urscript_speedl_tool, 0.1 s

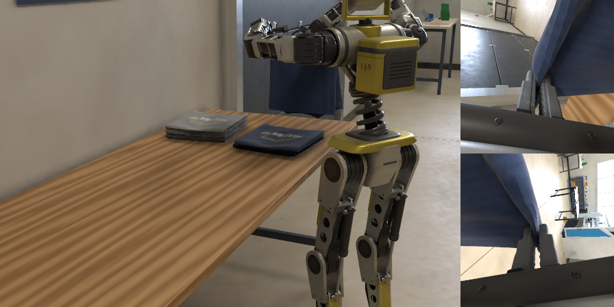R 405 273 2472, 34 38 86, 15 -93 35, 8. L 198 273 2562, 40 38 83, -15 93 -35, 7. Base. Camera 1457, 0 29 96, 100 1 0

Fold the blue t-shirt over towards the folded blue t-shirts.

speedl(in_tool([-0.003, -0.009, 0.051, -0.09, 0.00, 0.01]), a=5) # right
rq_move(237) # right
speedl(in_tool([-0.004, 0.003, 0.054, 0.08, 0.01, 0.00]), a=5) # left
rq_move(246) # left
set_base([0.000, 0.000, 0.00])
